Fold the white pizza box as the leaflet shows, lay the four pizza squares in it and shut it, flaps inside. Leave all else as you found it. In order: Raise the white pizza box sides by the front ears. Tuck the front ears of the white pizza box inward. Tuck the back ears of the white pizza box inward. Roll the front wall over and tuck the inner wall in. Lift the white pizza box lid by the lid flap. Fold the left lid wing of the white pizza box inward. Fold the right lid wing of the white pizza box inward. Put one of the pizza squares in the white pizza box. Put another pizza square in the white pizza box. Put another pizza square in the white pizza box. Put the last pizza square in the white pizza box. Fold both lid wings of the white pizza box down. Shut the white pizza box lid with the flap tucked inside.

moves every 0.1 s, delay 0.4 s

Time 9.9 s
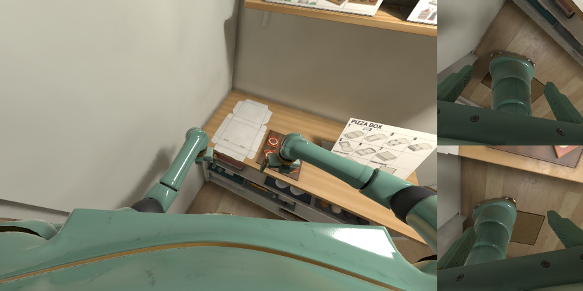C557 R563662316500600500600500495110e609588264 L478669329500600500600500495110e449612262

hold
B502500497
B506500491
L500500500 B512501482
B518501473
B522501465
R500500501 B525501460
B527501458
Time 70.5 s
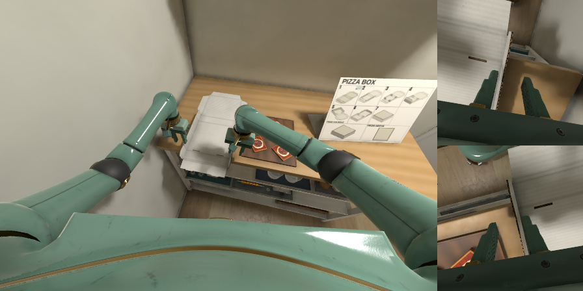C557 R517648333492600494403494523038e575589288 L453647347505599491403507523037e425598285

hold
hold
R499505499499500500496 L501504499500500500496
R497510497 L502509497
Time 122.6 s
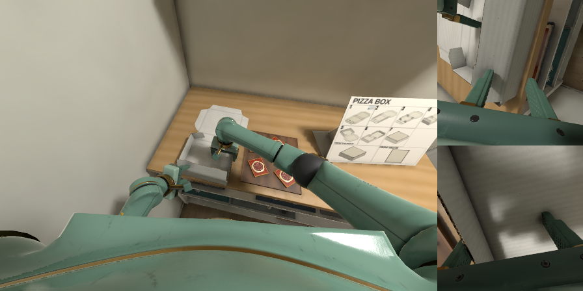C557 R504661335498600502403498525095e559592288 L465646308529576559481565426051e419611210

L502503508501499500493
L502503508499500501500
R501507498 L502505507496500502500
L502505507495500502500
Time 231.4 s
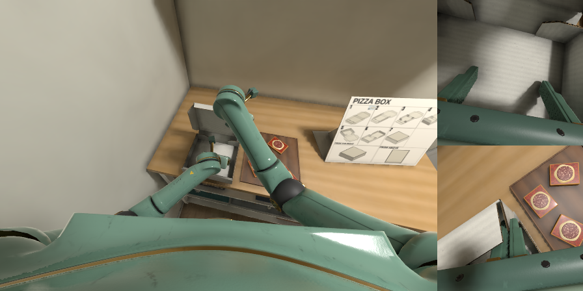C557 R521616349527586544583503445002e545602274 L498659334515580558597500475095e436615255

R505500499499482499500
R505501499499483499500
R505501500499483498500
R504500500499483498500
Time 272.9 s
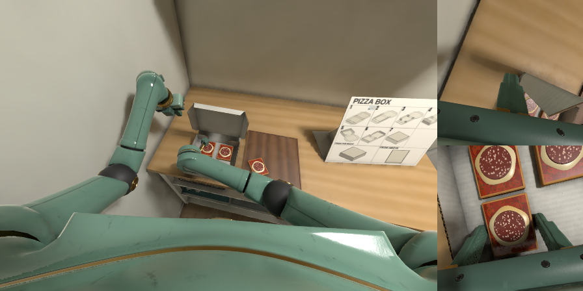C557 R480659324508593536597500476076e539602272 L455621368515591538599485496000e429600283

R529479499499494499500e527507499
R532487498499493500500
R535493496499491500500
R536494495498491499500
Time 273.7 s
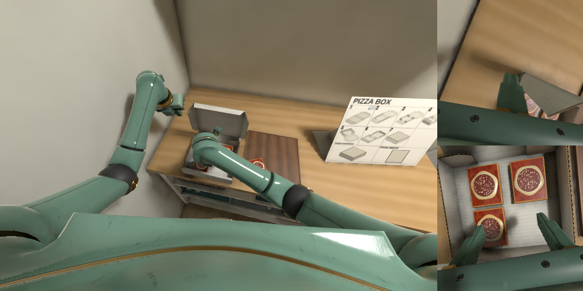C557 R494643324504593536599501488080e554606270 L455621368515591538599485496000e429600283

R539501494498491500500
R539502495498491500500
R539503495498492499500
R538503495498492499500
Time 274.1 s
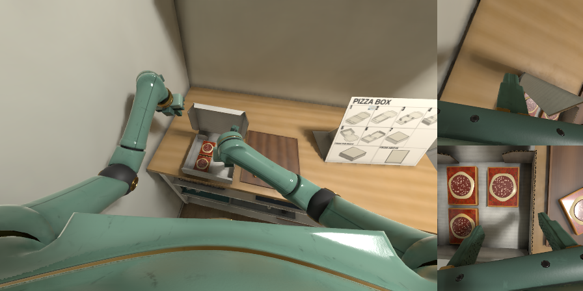C557 R510641322500594535600500502081e571606268 L455621368515591538599485496000e429600283

R535505496499493500500
R532508496499494500500
R527512496499495500500
R522515496499496500500
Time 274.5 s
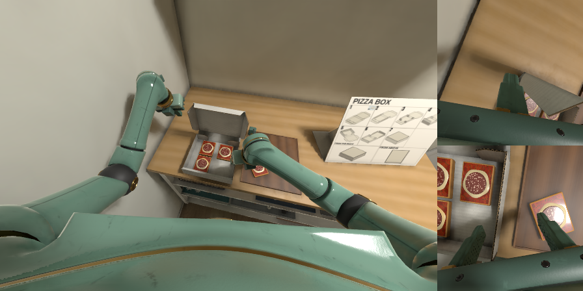C557 R526642320496595532599500514081e588604263 L455621368515591538599485496000e429600283

R517514497
R512511498500499500500
R507506499
R502502499
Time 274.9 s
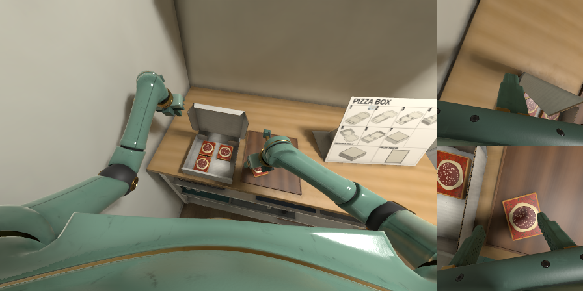C557 R539645318493595530597500524081e600599258 L455621368515591538599485496000e429600283

hold
hold
R500501500
R500503501
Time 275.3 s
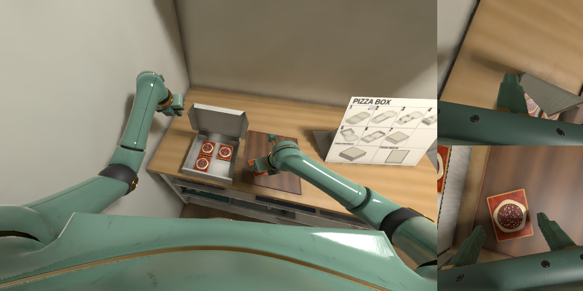C557 R545650317492595529597500526081e604598254 L455621368515591538599485496000e429600283

R500505501
R499505501
R499505501
R499505502
R499505502
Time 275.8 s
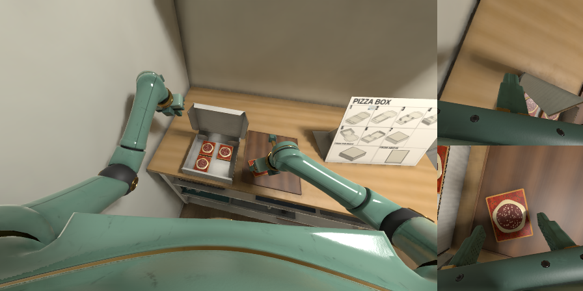C557 R545651317492595529597500526081e604598254 L455621368515591538599485496000e429600283

R499504501500499500500
R499504501
R500505502
R500506502
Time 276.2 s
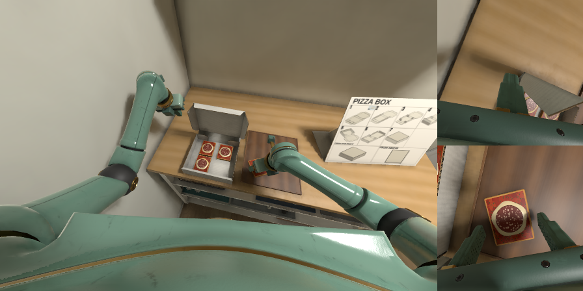C557 R544653318492595529597500526081e603599254 L455621368515591538599485496000e429600283

R499506502
R499505501
R499505501
R499504501
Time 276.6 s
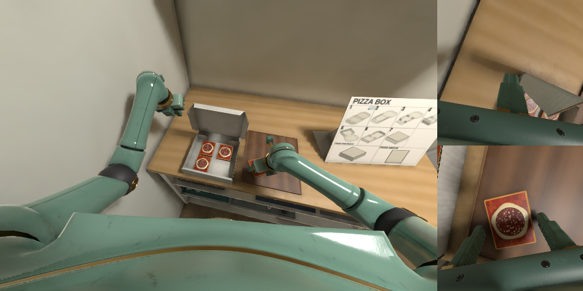C557 R544655319492595529596500527081e602599255 L455621368515591538599485496000e429600283

hold
R500501500
hold
hold
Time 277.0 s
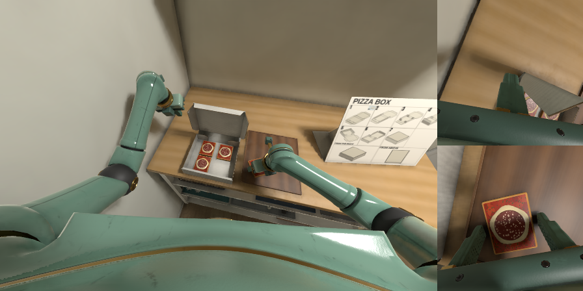C557 R544658320492595529596500527081e601600255 L455621368515591538599485496000e429600283

R500499500500500500497
hold
R500499500500500500497
hold
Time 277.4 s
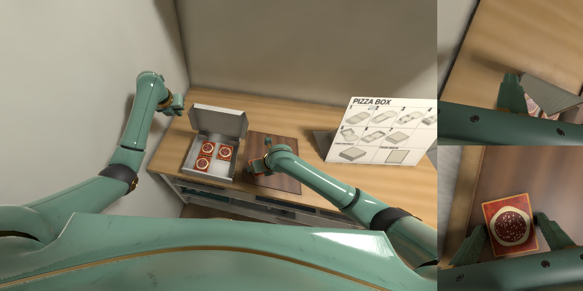C557 R544659320492595529596500527081e601600255 L455621368515591538599485496000e429600283

R500500499500500500497
hold
R500500499500500500497
R500499500
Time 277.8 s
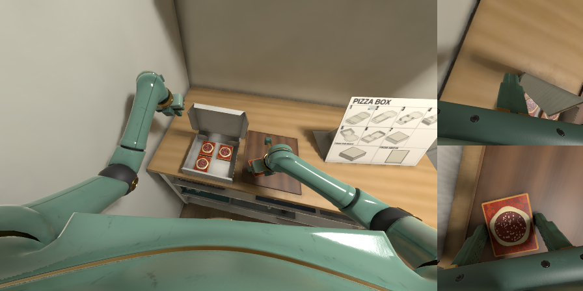C557 R544659320492595529596500527075e601600255 L455621368515591538599485496000e429600283

R500499500500500500497
hold
R500500500500500500497
hold
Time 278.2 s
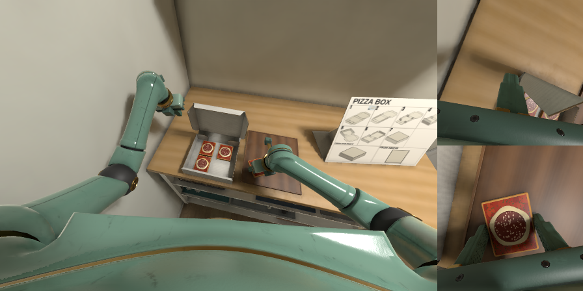C557 R544659320492595529596500527069e601600255 L455621368515591538599485496000e429600283

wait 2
R500494500
R500488499
R500483499
R498479498500501500500
R492476497500506500500
R486475495500511500500
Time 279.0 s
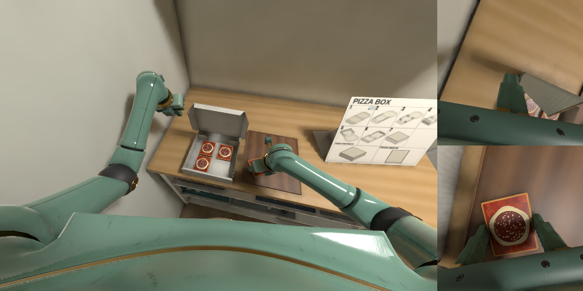C557 R544657320492595529596500527068e601600255 L455621368515591538599485496000e429600283

R479478495500514500500
R475483497500515499500e475510513
R472488498500515499500
R470491499500514500500
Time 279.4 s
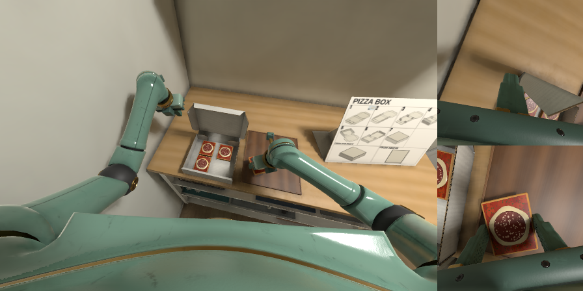C557 R542648319493595530598500521068e602599256 L455621368515591538599485496000e429600283

R468494499500512500500
R467497500500512500500
R466499502500511500500
R466501503500510500500
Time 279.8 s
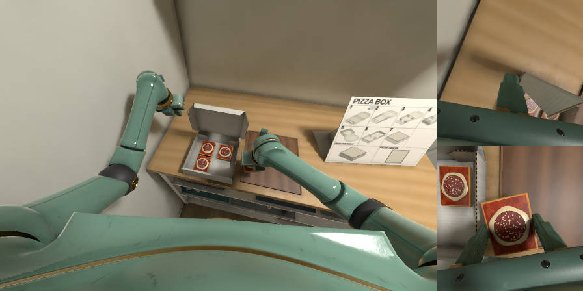C557 R531642318500595531600500500068e592603261 L455621368515591538599485496000e429600283

R467502503501508500500
R468505503501506500500
R471511503
R475519503
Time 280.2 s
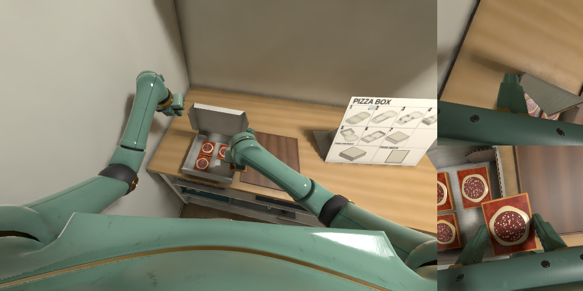C557 R518641318505595530599500484068e576607264 L455621368515591538599485496000e429600283

R484522501e494497506
R493521498
R498517497
R499513497
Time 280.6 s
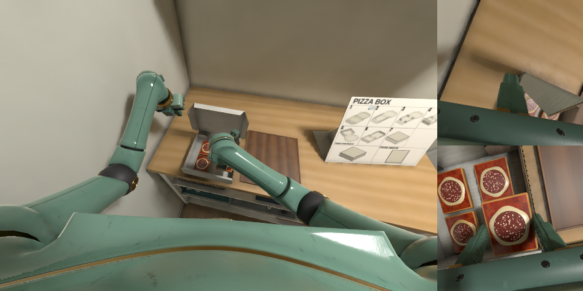C557 R505645320508595530597499476068e562608266 L455621368515591538599485496000e429600283

R500507498
R500503499
hold
hold
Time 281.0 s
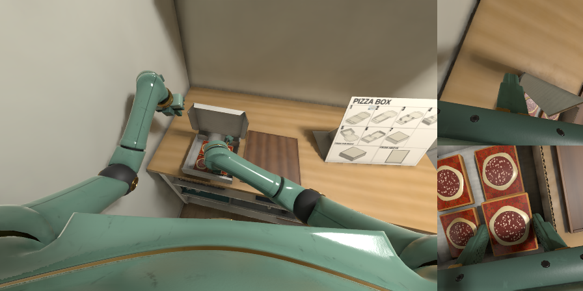C557 R501653319508595530597500476068e560607268 L455621368515591538599485496000e429600283

hold
R500501499
R500503499
R501505499
R501506499
R500506499
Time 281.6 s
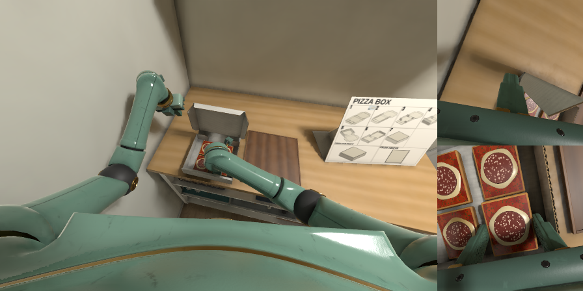C557 R501654319507595530597500477068e560607267 L455621368515591538599485496000e429600283

R500505499
R500505499
R500504499
R500503499
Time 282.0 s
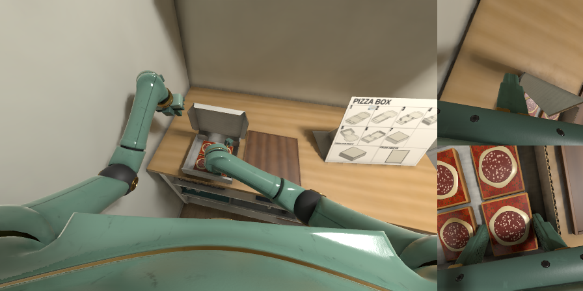C557 R502656319507595530597500477068e560608267 L455621368515591538599485496000e429600283

R500502500
R500502500
R500502500
R500503499
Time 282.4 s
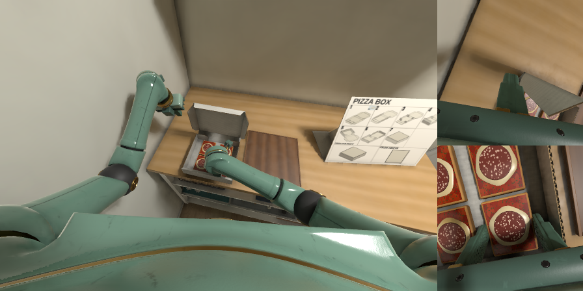C557 R501659319507595530597500477068e561608267 L455621368515591538599485496000e429600283

R500499499
hold
hold
R500500500
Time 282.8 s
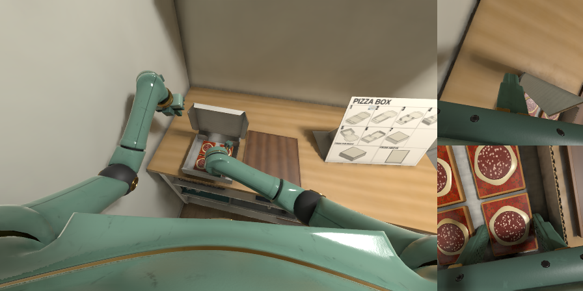C557 R501660319507595530597500477068e560608267 L455621368515591538599485496000e429600283

hold
hold
R500499500500500500509
hold
hold
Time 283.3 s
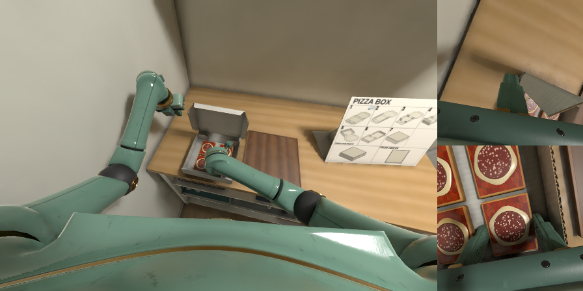C557 R501660319507595530597500477068e560608267 L455621368515591538599485496000e429600283

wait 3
R500495499
R500488499
R500481500
R501476501500501501495
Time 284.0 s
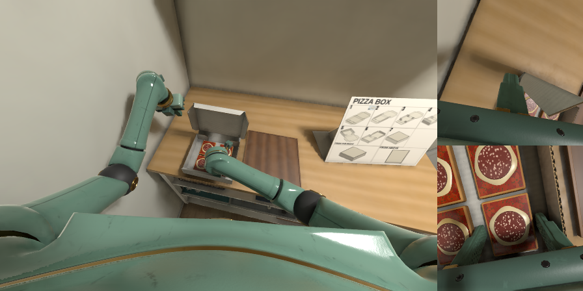C557 R501659319507595530597500477077e560608267 L455621368515591538599485496000e429600283

R506470503501502503500
R511467505502504505490e511501498
R518468506503506507500
R522472507504506508482
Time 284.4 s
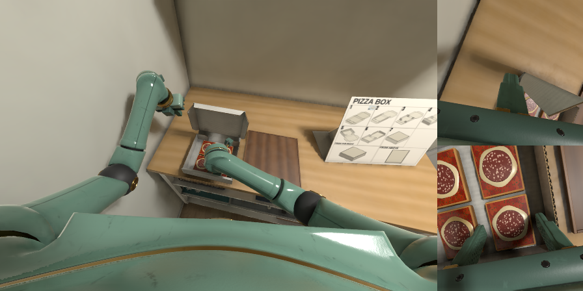C557 R501654319507595530597500477075e560608267 L455621368515591538599485496000e429600283

R528475507504506509500
R531477508504507509481
R533479509504507509500e532496494 L501499499500499499500
R532482510504506509488 L503499499500498497500
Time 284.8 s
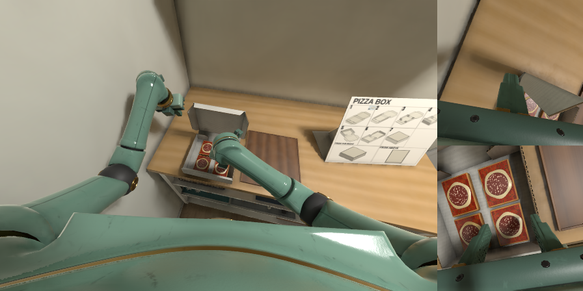C557 R507641321501594533595509471047e564608266 L455621368515591538599485496000e429600283

R529482513503505508500 L505499499500497495500
R525483516503505507495 L506498499500496493500
R522482522503505506500 L508498499499494491500
R520482527503504505495 L509499499499493490500
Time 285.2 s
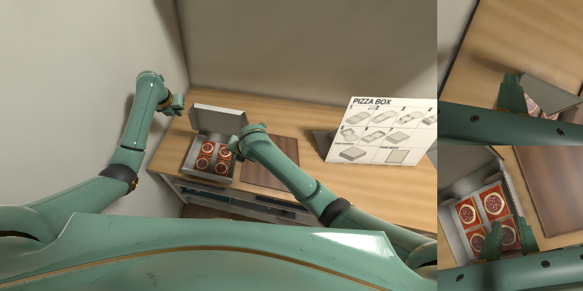C557 R519631324491592539590524463013e576608263 L455621368516591538599484497000e429600283

R518484531502503504500 L509499499499493490500
R515488533501502503500 L509498499500494490500
R508493531501501502500 L509498499500495491500
R501497527 L507498499500495492500
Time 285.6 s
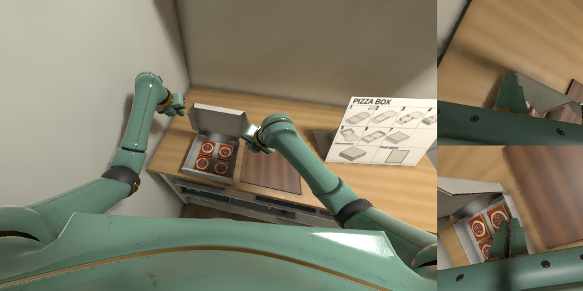C557 R530624332485589543584535458000e585605262 L458621368523589539596473504000e431601282

R496499520 L505498499500496494500
R494500514 L503499499500497496500
R496500507 L502499499
hold
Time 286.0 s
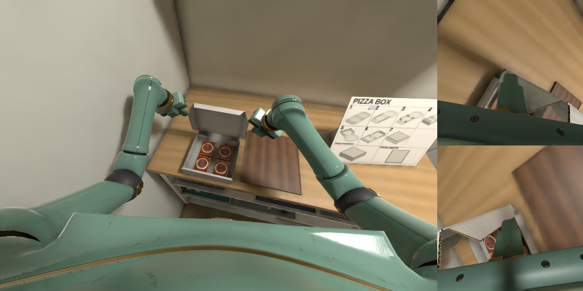C557 R534620345483588545582538457000e586601269 L462620367532586541591461512000e433603280

hold
hold
R499500499
R497500499 L502500498
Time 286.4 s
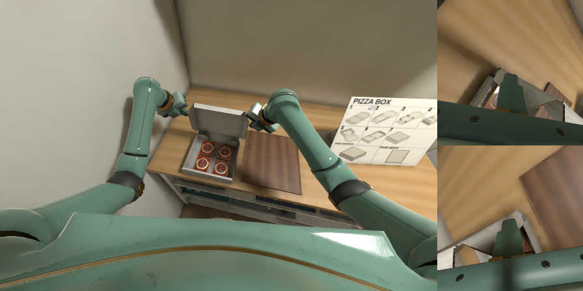C557 R533620351483587545582538457000e584599273 L463620367534584542589456515000e434604279

R495500498 L503500496
R495499498 L504500495
R495499498 L504499495
R496499499 L504500496
R495499499 L504500497
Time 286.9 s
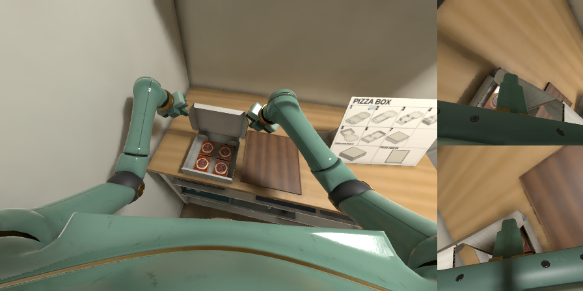C557 R532620350483587545582539457000e583600273 L463620367534584542589456515000e434604279

R495499499 L503500497
R495499499 L503500497
R495500499 L504500498
R494500500 L504500498
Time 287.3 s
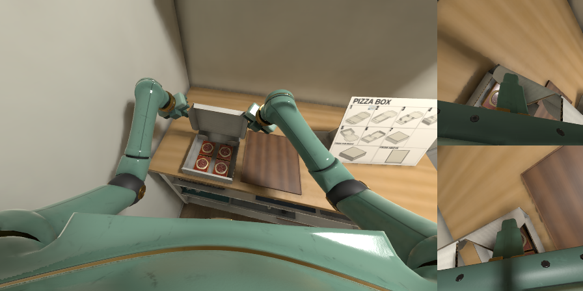C557 R530620350483587545582538457000e582600273 L465620365534584542589456515000e435605278

R494499500 L505500498
R494499500 L505500498
R494499500 L505500498
R494500500 L505499498
